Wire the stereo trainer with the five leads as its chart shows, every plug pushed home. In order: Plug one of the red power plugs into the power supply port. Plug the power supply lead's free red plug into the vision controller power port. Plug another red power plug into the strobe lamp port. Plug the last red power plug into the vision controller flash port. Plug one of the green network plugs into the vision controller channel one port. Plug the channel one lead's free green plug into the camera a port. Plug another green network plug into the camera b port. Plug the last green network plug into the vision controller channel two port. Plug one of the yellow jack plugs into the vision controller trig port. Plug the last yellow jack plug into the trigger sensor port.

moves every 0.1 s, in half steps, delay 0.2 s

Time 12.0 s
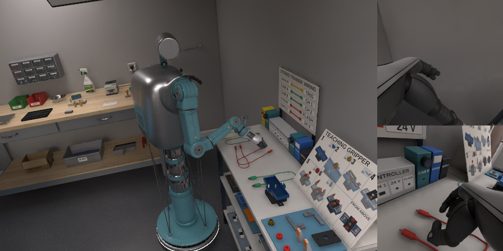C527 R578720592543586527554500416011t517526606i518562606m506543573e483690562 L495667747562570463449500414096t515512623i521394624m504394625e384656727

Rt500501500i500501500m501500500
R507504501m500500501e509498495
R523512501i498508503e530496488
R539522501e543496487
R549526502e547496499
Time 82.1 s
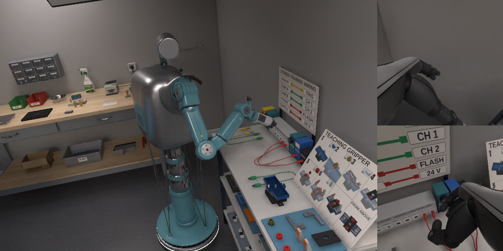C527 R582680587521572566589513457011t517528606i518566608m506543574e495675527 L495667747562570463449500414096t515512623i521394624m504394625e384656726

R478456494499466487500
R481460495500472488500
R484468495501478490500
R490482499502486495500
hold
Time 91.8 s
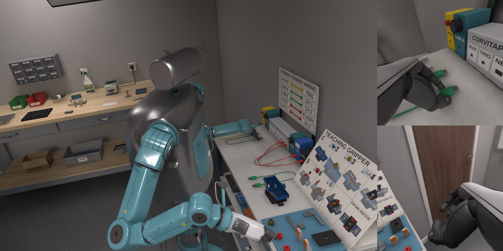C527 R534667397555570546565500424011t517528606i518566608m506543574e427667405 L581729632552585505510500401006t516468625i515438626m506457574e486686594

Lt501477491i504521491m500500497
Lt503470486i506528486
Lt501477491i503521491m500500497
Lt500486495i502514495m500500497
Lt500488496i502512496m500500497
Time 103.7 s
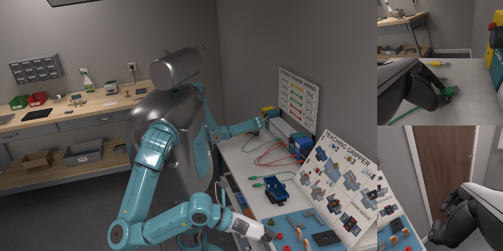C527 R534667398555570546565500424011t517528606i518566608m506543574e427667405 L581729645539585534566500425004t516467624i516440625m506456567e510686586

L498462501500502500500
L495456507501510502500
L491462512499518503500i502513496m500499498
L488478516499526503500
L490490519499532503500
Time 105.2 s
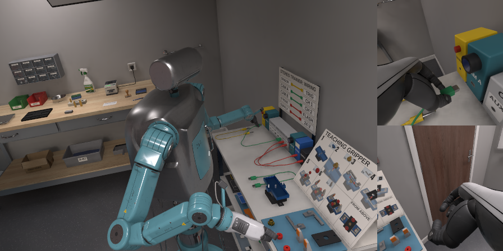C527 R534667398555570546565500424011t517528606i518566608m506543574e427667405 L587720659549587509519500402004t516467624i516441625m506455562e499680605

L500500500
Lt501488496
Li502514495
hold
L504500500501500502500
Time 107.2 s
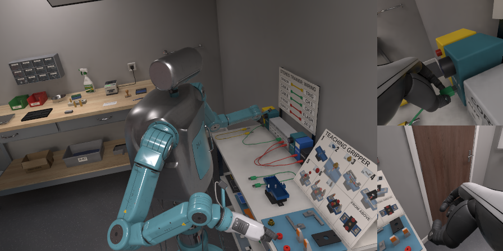C527 R533667397555570546565500424011t517528606i518566608m506543574e427667405 L596721660542590513517506402004t515467624i516441625m506455562e511677605

L519500494
L521500493
L524500494
L524500494
L523500496
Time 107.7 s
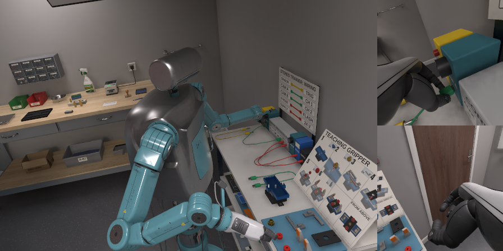C527 R533667398555570546565500424011t517528606i518566608m506543574e427667405 L598721660541590513518506402003t516465623i516440625m506455562e513677605

hold
hold
hold
L510500497t505475489
L502500499
L497500502
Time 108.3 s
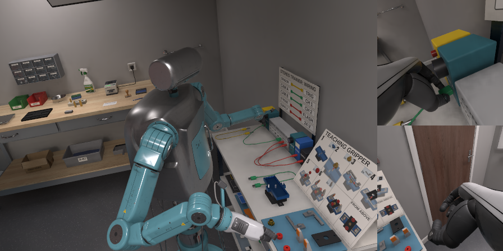C527 R533667398555570546565500424011t517528606i518566608m506543574e427667405 L599721660541590513518506402003t515464623i515439626m506455562e515676604

L494500501i506531485
L494500501
Lt503481493i505525490
Lt502480492i504525489
Lt502476490i505527487
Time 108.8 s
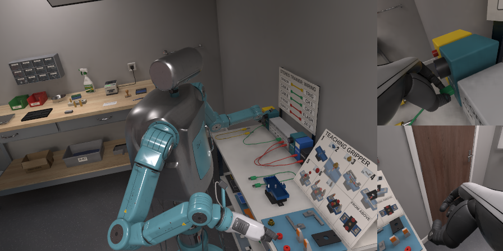C527 R534667397555570546565500424011t517528606i518566608m506543574e427667405 L598721660543590513517506402003t517465623i516440625m506455562e512677605

Lt503473488i506530485
hold
L502498499
L503500501t501486495i502516494
Lt501500500i501500500
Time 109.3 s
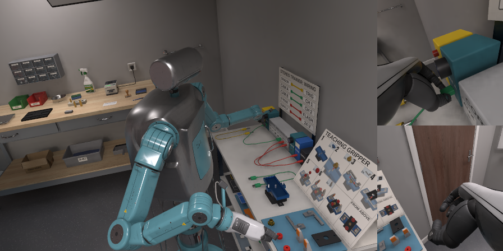C527 R534667398555570546565500424011t517528606i518566608m506543574e427667405 L598721660543590513517506402003t517466624i516440625m506455562e512677605

Lt501501500i501499500
L500500500t501501500i501498500
Lt500501500i500498500
Lt500502500i500498500
Lt499505500i499496500m500501504
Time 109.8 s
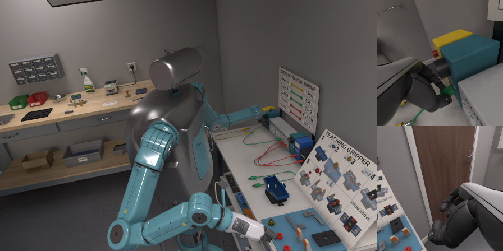C527 R534667398555570546565500424011t517528606i518566608m506543574e427667405 L598721660542590513517506402007t517468624i517438626m506455562e513677605

Lm500501506
hold
Lt499501501i499499500m500500505
L490490499
L475476496
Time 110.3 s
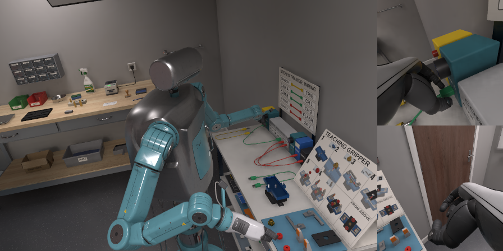C527 R534667398555570546565500424011t517528606i518566608m506543574e427667405 L598721660543590513517506402014t516473624i516433626m506456568e513677605

L463466491500502500500t499500500m500500502
L457462485500506500500m500500502e444506515
L462470478500516500500m500500502
L474482466498526501500m500500502
L483494457497534502500m500500502
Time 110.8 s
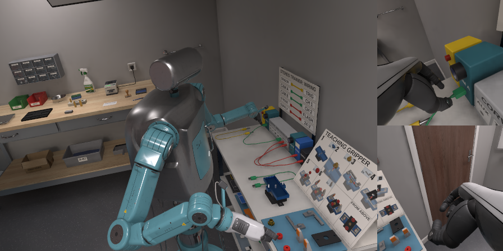C527 R534667398555570546565500424011t517528606i518566608m506543574e427667405 L590713658543589512514506401014t515473625i515433626m507457571e504678607

L488500454498538501500m500500502
L491502455497538499500
L491502455496538500500
L491502455497540502500
L492502454498540501500e459476525
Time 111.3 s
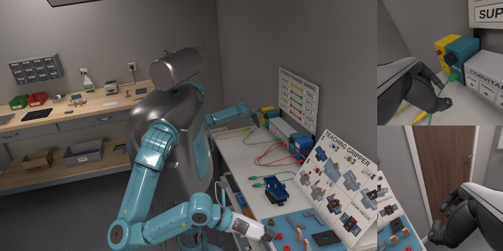C527 R534667398555570546565500424011t517528606i518566608m506543574e427667405 L586712646544590496482504402014t515473625i515433626m507457574e490678610

L492502454497540499500
L491502455497538499500
L490502453498538501500
L492502452497540502500
L492502454497540502500
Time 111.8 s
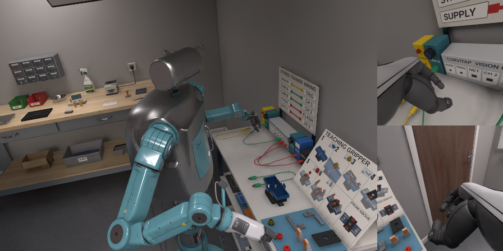C527 R534667398555570546565500424011t517528606i518566608m506543574e427667405 L583713632538590478446502416014t515473625i515433626m507457574e478671616

L492502454497540502500
L492502454497538499500
L494502453497538499500
L493502451497540502500
L492502452497540502500e514448542
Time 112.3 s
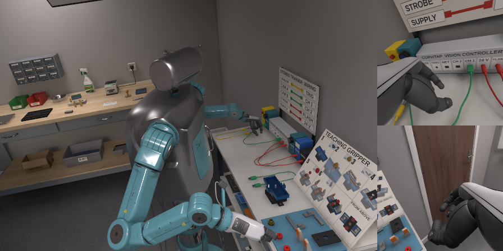C527 R534667398555570546565500424011t517528606i518566608m506543574e427667405 L581713618527590465420501440014t515473625i515433626m507457574e476662624

L492502454497538499500e521446541
L492502454498538501500e528448537
L494502453497540502500
L493502451497540502500
L494502453498538501500
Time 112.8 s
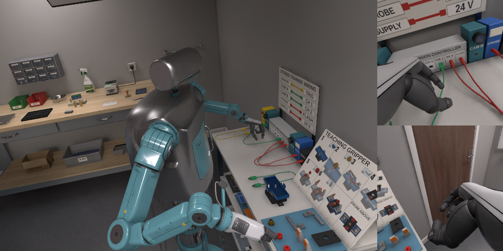C527 R534667398555570546565500424011t517528606i518566608m506543574e427667405 L578714607513589457405499469014t515473625i515433626m507457574e480652633

L493502451498538501500
L493502451497540502500
L495502450496540500500
L495500450497538499500
L492500449498538501500
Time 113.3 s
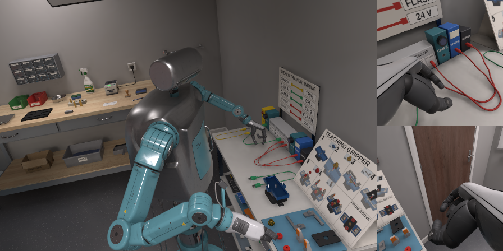C527 R534667398555570546565500424011t517528606i518566608m506543574e427667405 L576715592494588454400497508014t515473625i515433626m507457574e495639639

L492500449497540502500
L494502448497540502500
L494502448498540501500
L494502448498540501500
L492502449496538500500
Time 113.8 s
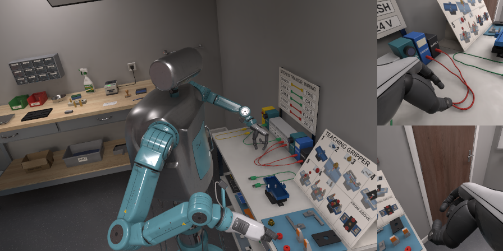C527 R534667398555570546565500424011t517528606i518566608m506543574e427667405 L573715580478587457408497539014t515473625i515433626m507457574e501643637

L492502449497538499500
L492502449498538501500
L494502448498538501500
L494502448498540501500
L494500448498540501500
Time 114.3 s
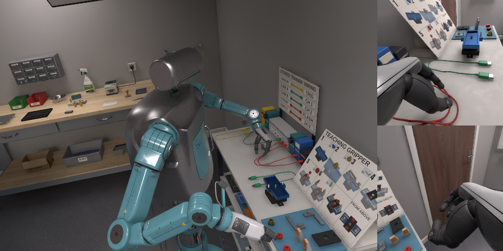C527 R534667398555570546565500424011t517528606i518566608m506543574e427667405 L571716567464587465428498569014t515473625i515433626m507457574e509652631

L494500448498538501500
L491502448498538501500
L492502449498538501500
L492502449498538501500
L492502454498534501500
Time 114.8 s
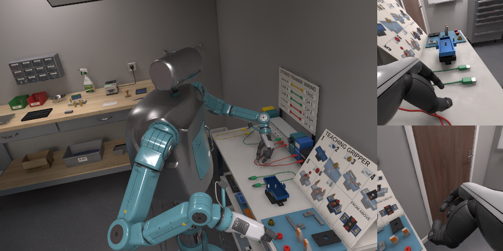C527 R534667398555570546565500424011t517528606i518566608m506543574e427667405 L568716554453586479457499590014t515473625i515433626m507457574e520661620

L494502460498528501500
L496500472498520501500
hold
L501500497
hold
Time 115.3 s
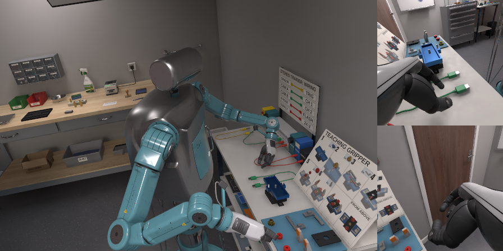C527 R534667397555570546565500424011t517528606i518566608m506543574e427667405 L566716544448585490482500598014t515473625i515433626m507457574e529665609

hold
L486508487500502500500
L473518476
L462524469500504500500
L461524467500504500500
L467526470499504498500
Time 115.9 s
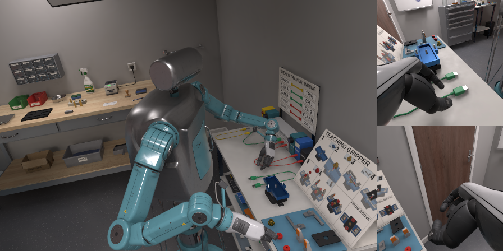C527 R534667398555570546565500424011t517528606i518566608m506543574e427667405 L564718542448585491482500598014t515473625i515433626m507457574e528666608

L477528479
L487528489500502500500
L495528496
L500524500
L501518502
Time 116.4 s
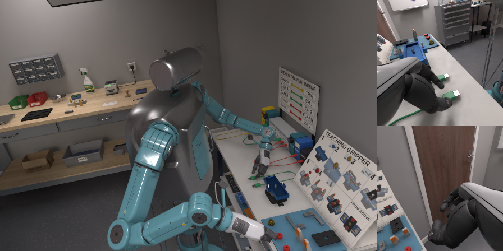C527 R534667398555570546565500424011t517528606i518566608m506543574e427667405 L556726536448585492486500599014t515473625i515433626m507457574e525671605

L500510500
hold
hold
Lt500496500i500504500
Lt499494500i500506500
Li500506500
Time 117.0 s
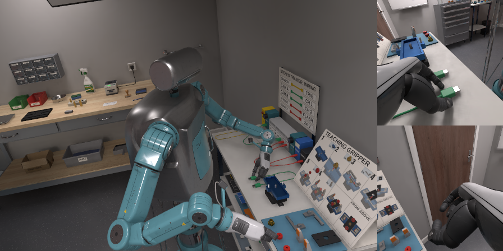C527 R534667398555570546565500424011t517528606i518566608m506543574e427667405 L556729536448585493486500599014t516474625i515433626m507457574e525671604

Lt499494500i500507500
Lt499494500i501507500
Lt499498499i500503499
Lt500487495i502513495m500500499
Lt501476490i504523489m500500497
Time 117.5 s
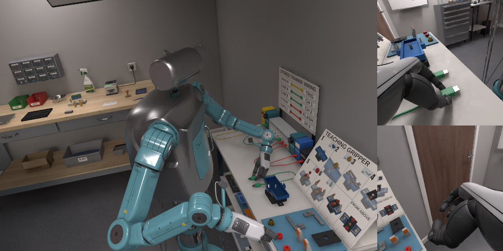C527 R534667398555570546565500424011t517528606i518566608m506543574e427667405 L556729536448585492486500599006t516469626i515440627m507457574e525671604

Lt503468486i506530485
Lm500500497
Lm500500497
Lt505470487m500500497
Lm500500497
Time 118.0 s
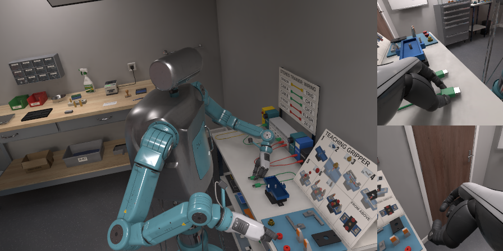C527 R534667397555570546565500424011t517528606i518566608m506543574e427667405 L556729536448585493486500599003t515467624i517442625m507457570e525671604

hold
L499490503t505470487m500500497
L499468503
L504456503500494500500t504476491i504523490m500500497
L509460509500482500500t503484494i502515494m500500497
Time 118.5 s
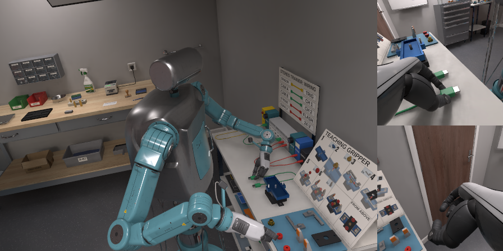C527 R534667398555570546565500424011t517528606i518566608m506543574e427667405 L556727536448585493486500599003t515467624i516442625m507456567e525671604

L512474514500472500500t503486495i502513495
L512488518500466500500t503486496m500499498
L515498519500464500500
L516500521500462500500
L516500521500460500500
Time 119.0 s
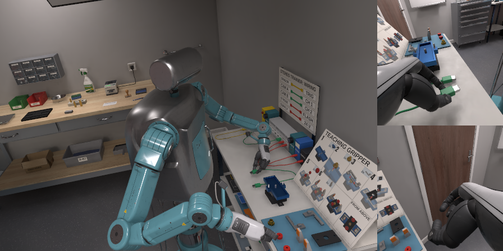C527 R534667398555570546565500424011t517528606i518566608m506543574e427667405 L559720538451586482465500594004t517467624i516441625m507456563e521668612

L516500521500460500500
L515500519500462500500
L513498520500462500500
L515498519500462500500
L515500519500462500500e477482524
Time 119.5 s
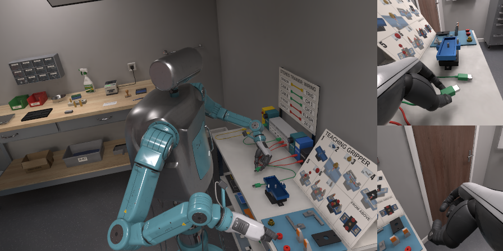C527 R534667398555570546565500424011t517528606i518566608m506543574e427667405 L564720543460585466434499575005t517467624i516441625m507455563e513665620

L514500517500462500500e477484520
L515498519500462500500
L513500520502460499500
L512500518502460499500
L513500516500462500500t501484495i503515495
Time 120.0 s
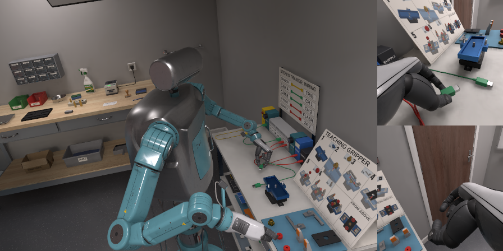C527 R534667398555570546565500424011t517528606i518566608m506543574e427667405 L568720548474585455412499548005t517467624i516441625m507455563e506661625

L514500517500462500500t500485495i502514495
L514500517500462500500
L514498517500460500500t501484495i502516494
L514498517503460501500t501486496i502514495
L514500517503460501500t502484495i503516494
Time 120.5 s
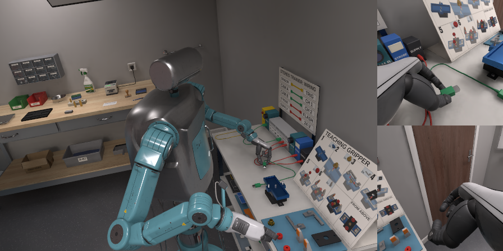C527 R534667398555570546565500424011t517528606i518566608m506543574e427667405 L573720552491586449401499515004t516467624i516441625m507455563e496666623

L514500517502462499500t502481494i503519493
L514500517500462500500t502478492i504522491
L513500516500462500500t502480493i503520492
L515500515502462499500t502485495i503516494m500499500
L515498515502460499500t502482494i504519493
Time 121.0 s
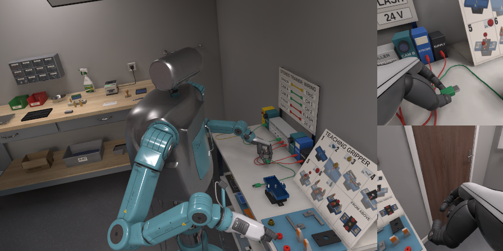C527 R534667398555570546565500424011t517528606i518566608m506543574e427667405 L577719557511586450403498476004t517467624i516441626m507455562e482679608

L515498515502460499500t501483494i503517493
L515500515501462502500t501485495i502516494
L515500515501462502500t501486496i500515495
L515500515503462501500i502514495e505516456
L514498513502462499500t502484495i503516494e515508478
